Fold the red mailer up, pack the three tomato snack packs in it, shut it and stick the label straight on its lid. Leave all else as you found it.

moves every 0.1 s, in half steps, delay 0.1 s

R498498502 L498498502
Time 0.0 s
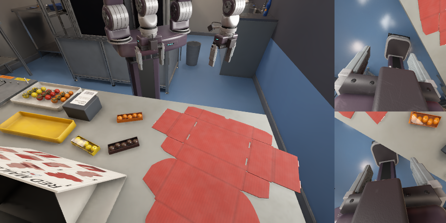C543 R482580412500600499412500453094e455467444 L565582427500600500412500452094e542476471

B501502498
B502507494
B504513487
B507520480
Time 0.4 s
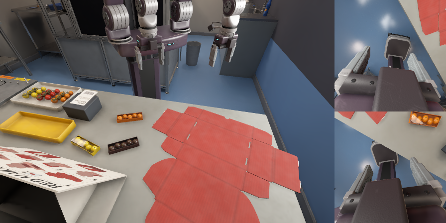C543 R482580412500600500411500454094e456467445 L566582426500600500412500453094e543476470

L506500503 B510526474
B512533469
B514538463
B517544457
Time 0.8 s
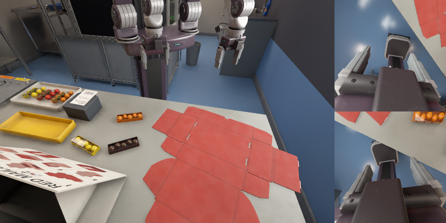C543 R488580413500600499408500462094e463467448 L573582420500600500408500461094e552476467

B519548453
B520553448
R504500501 B522556445
B524560441
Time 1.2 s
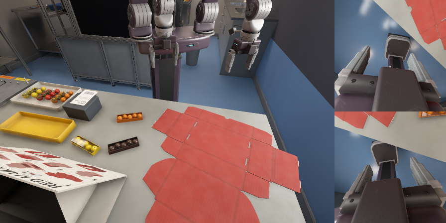C543 R499580414500600499403500476094e478467452 L583582408500600500403500475094e568476458

B525562438
B526564436
B526565435
B526566435
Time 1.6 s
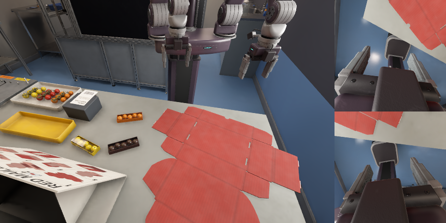C543 R512580413500600499400500495094e498467453 L593582391500600500400500494094e588476443

B527566435
B527565436
B526564436
B525563437
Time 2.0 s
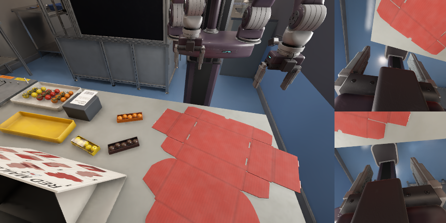C543 R525580409500600499401500515094e519467451 L600582371500600500401500514094e605476423

B524561440
B522557444
B521554447
B519549452
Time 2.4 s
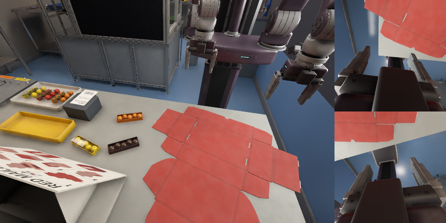C543 R536580403499600500405500532094e538467446 L603582352500600500405500531094e618476402

B517544457
B515539461
B512534467
B510528473
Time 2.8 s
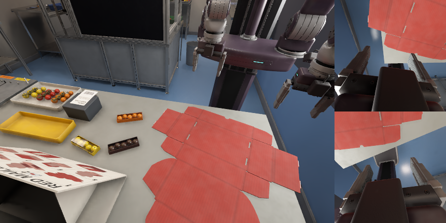C543 R543580398499600500410500544094e551467440 L603582339500600500410500543094e624476386

B508521480
B505514486
B503508492
hold
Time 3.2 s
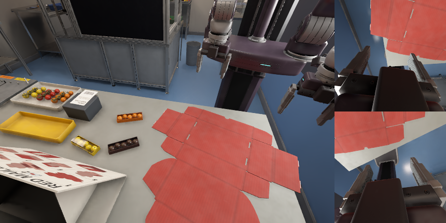C543 R546580395499600500413500549094e558467436 L603582333499600500412500548094e627476377

hold
hold
hold
hold
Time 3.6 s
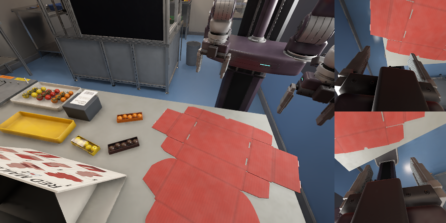C543 R545580395500600500413500549094e558467435 L602582333500600500413500548094e627476377

R464520467500500500460 L492518475500500500460
R429540433500500500460 L481536447500500500460
R413550417500500500460 L473546434500500500460
R411548415500500500460 L473546434500500500460
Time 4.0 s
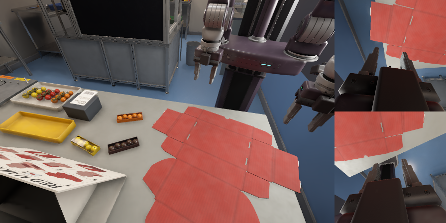C543 R536585386500600500413500549054e553471427 L600587326500600500412500548054e624481371

R414546421498500502460 L476542438500500500460
R416546423498500502481 L478540440498500500478
R416546423 L480542441
R413548419 L478544438
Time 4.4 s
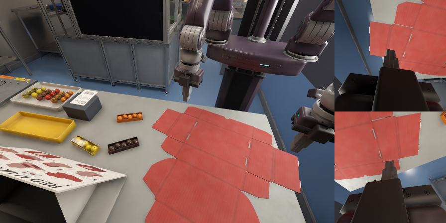C543 R516596368501600501413500549000e540485411 L594597311500600501412500548000e619493360

R413548419 L477544436
R416546421 L476542438498502502500
R432538436 L481534451
R452526457 L489522466
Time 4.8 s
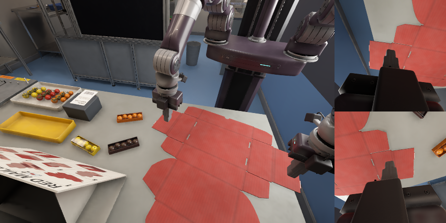C543 R498607351501600501413500549000e529506400 L589607298500600501413500549000e615509350

R475510478 L496510483
R493500495
hold
hold
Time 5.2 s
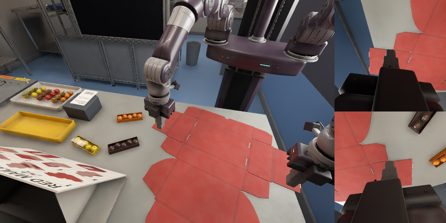C543 R493609347500600500413500549000e525515397 L588609294500600500413500549000e615515348

hold
hold
R500504502 L500502502
R502516502e498522498 L500516502e498524498
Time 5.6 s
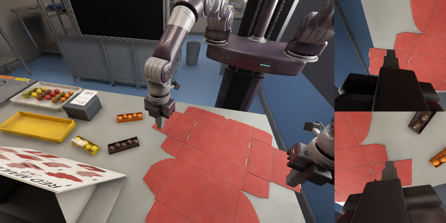C543 R493609347500600500413500549000e526515397 L588609294500600500413500549000e615515348

R502532502e498538498 L502532502e498540498
R502544502e498548498 L502546502e498550498
R500544502e498548498 L502546502e499548496
R502536502e498542498 L502536502e498542498
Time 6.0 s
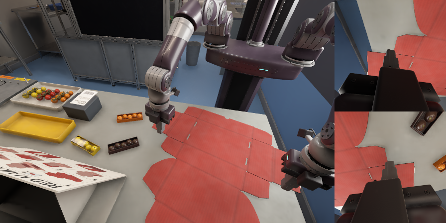C543 R493617347500600500413500549000e525521397 L588617294500600500413500549000e614522348

R502532502e500538498 L502530502e498538498
R502530502e498538498 L502528502e498538498
R502522502e500532500 L500522502e498532500
Re500520502 Le500520500
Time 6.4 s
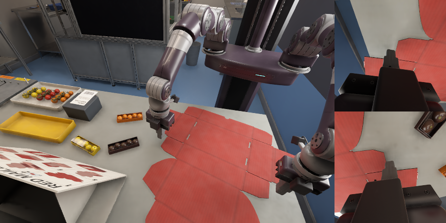C543 R493625347500600500413500549000e525529397 L588624294500600500413500549000e614530347

hold
hold
hold
L502500502
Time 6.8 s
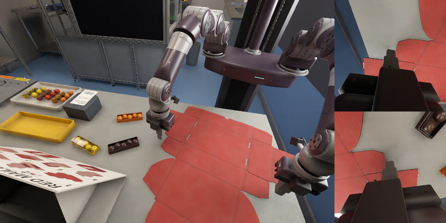C543 R493625347500600500413500549000e526531397 L587625294500600500413500549000e614532348

R500504502 L502504502
R497518504 L500516502
R495526505 L499526504
R497522504 L500520502
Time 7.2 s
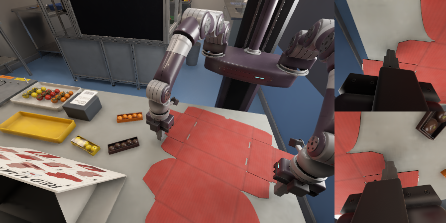C543 R493628347500600500413500549000e525533397 L587628294500600500413500549000e614533347

R500512502 L500512502
R502508502 L502508502
R502508502 L502508502
R502508502 L502508502
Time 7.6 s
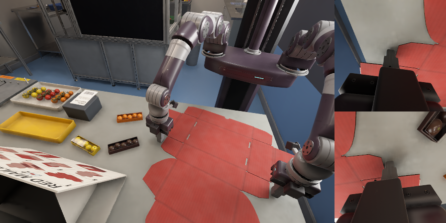C543 R492631347500600500413500549000e524535396 L587631294500600500413500549000e614536347

R502508502 L502506502
L502508502
hold
hold
R504504501 L497504504
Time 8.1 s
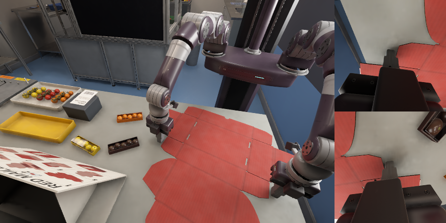C543 R492631347499600500413500549000e524536396 L587631294500600500413500549000e614536347

R506502499 L495500505
R510500497 L493500507
R510500497 L493500507
R510500499 L495500507
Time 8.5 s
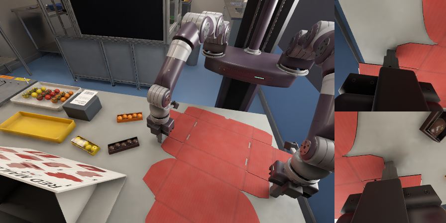C543 R493631347500600500413500549000e525536396 L586631295500600500413500549000e613536347

R510498499 L495498505
R508488499 L495488505
R508474497 L495474507
R513454494498500500500 L491454509500500502500
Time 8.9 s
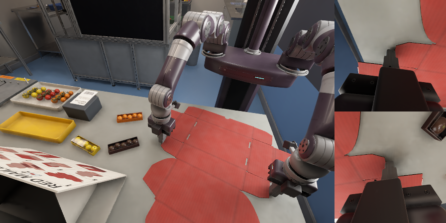C543 R494630347499600501413499549000e526535396 L586630295500600500413501549000e613535347

R521442491496500499500 L482442514497500504500
R533440484494498499500 L471440520
R535450483492498499500 L467452522499500506500
R508488497488500488500 L493490505504500517500
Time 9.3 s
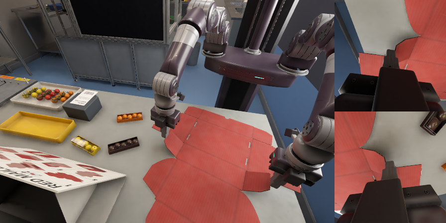C543 R498618344498600498413500549000e529526397 L582618298499600498413500549000e612527351

R476526515481502475500 L526526488510500530500
R465548519474502472500 L535548481511500538500
R472548514469502473500 L526548486507498539500
R489534508469504475500 L512534498505494539500
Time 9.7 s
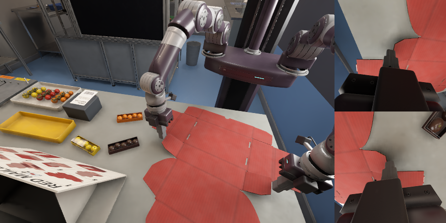C543 R494625346515597483415521548000e522528401 L585624295477597504415478548000e619528347

R506512501469506475500 L497514506505494539500
R519482493471506478500 L484484512505494537500
R528458486475506480500 L473460518504494531500
R537454479486504488500 L462454523501496518500
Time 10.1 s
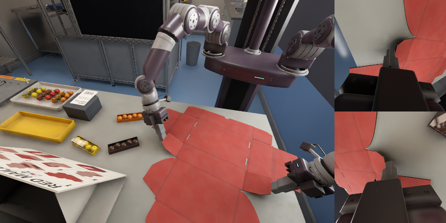C543 R496625345530588462423545544000e515530406 L584625296452587506422454543000e627531344

R546462476 L456462528501500506500
R554470473 L447470531
R559480470 L445480533
R561494468507498507500 L443492534499502492500
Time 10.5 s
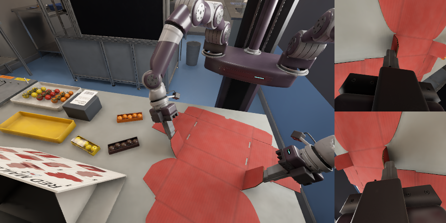C543 R507618339532585458425550543000e520524405 L573618302447585506424450543000e624525348

R557508472516496514500 L445508535497504479500
R548524476523494520500 L454524528494506471500
R535536483527494522500 L465534519495506465500
R526540490529494524500 L478540515495504461500
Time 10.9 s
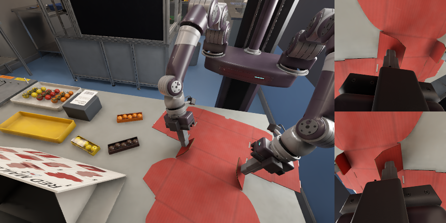C543 R518621333523593471418534546000e530524399 L562621309463593505419465546000e613524353

R515538494527496524500 L487538508495502465500
R508528499518498517500 L495528505495502477500
R502518500509500507500 L502518502495502489500
R500512502 L504512503499500496500
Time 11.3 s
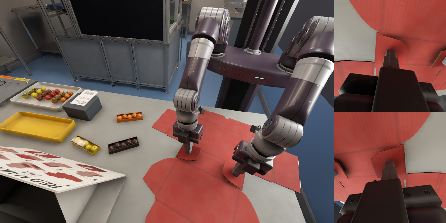C543 R520629332510599488414515549000e537531391 L559628310484599503414485549000e604532355

R499508504500500502500 L504508501
R497490506 L506488499
R493468507 L510468497
R484452512 L518452490
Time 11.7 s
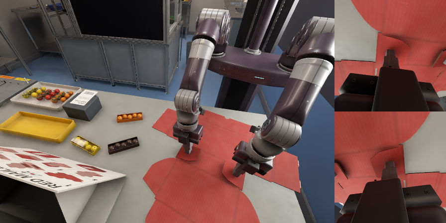C543 R520628332509599489414514549000e537532391 L560627310485599502414486549000e603532355

R473450518 L528450486
R464460523 L539458483
R459470533 L551472483
R468486570504500503500 L578488509499500496500
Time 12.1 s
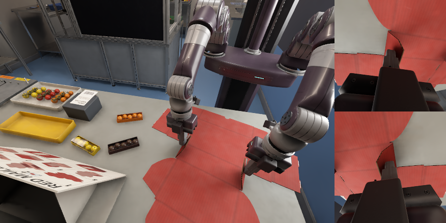C543 R513619336509599488414514549000e535525395 L567618306485599502414486549000e608525355

R483500609505500505500 L601498543499500492500
R504506628507500505500 L605506573499500490500
R522512632507500505500 L598512589499502490500
R530516630509500505500 L594518592499502490500
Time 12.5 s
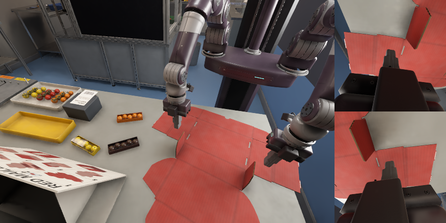C543 R511619359506599492413510549000e532513404 L588619316490599501413491549000e616514358

R530520628509500505500 L592520594499500490500
R531522626509498507500 L590522594499500490500
R531526622509498505500 L586526589501500490500
R523532592508500503500 L567532568501500492500
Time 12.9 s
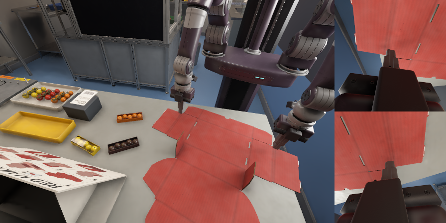C543 R518624386502600497413503549000e534505413 L607624336496600500413497549000e623505365

R514536559506500503500 L542536544501500494500
R508528529504500503500e488514486 L521528521e499512496
R503514510 L507514507
R501508504 L502508502
